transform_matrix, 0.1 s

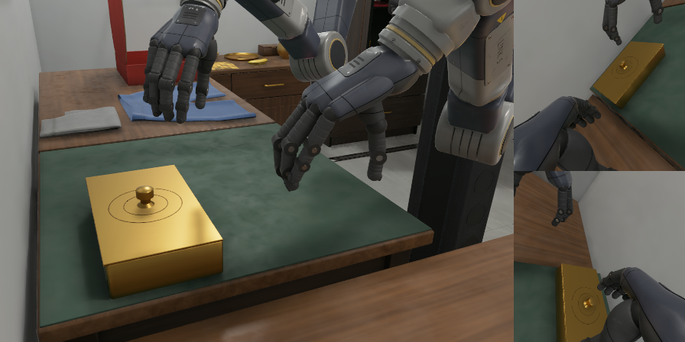R 580 60 175, 13 0 -99, 66 74 9, 78, tips 15 0 125, 21 93 126, 4 93 125, -13 94 122, -27 94 108. L 506 295 154, 0 0 -100, -91 41 0, 81, tips 15 1 124, 21 -95 125, 4 -95 125, -13 -95 122, -28 -95 107. Base. Camera 804 659 359, -45 -80 -41, -88 48 1
right matrix: -0.736 0.664 0.130 0.580 0.670 0.742 0.005 0.060 -0.093 0.091 -0.992 0.175; gripper: 0.078; thumb: 0.015 0.000 0.125; index: 0.021 0.093 0.126; middle: 0.004 0.093 0.125; ring: -0.013 0.094 0.122; little: -0.027 0.094 0.108
left matrix: -0.409 -0.912 0.003 0.506 -0.912 0.409 -0.003 0.295 0.002 -0.004 -1.000 0.154; gripper: 0.081; thumb: 0.015 0.001 0.124; index: 0.021 -0.095 0.125; middle: 0.004 -0.095 0.125; ring: -0.013 -0.095 0.122; little: -0.028 -0.095 0.107
base: 0.000 0.000 0.000

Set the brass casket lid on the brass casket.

right matrix: -0.689 0.715 0.121 0.554 0.720 0.694 -0.007 0.043 -0.088 0.082 -0.993 0.187; gripper: 0.085; thumb: 0.015 -0.003 0.125; index: 0.021 0.097 0.126; middle: 0.004 0.097 0.125; ring: -0.013 0.098 0.122; little: -0.028 0.098 0.105
left matrix: -0.410 -0.912 0.000 0.492 -0.912 0.410 -0.004 0.297 0.003 -0.001 -1.000 0.164; gripper: 0.086; thumb: 0.015 0.003 0.124; index: 0.021 -0.096 0.125; middle: 0.004 -0.097 0.125; ring: -0.013 -0.097 0.122; little: -0.028 -0.097 0.106
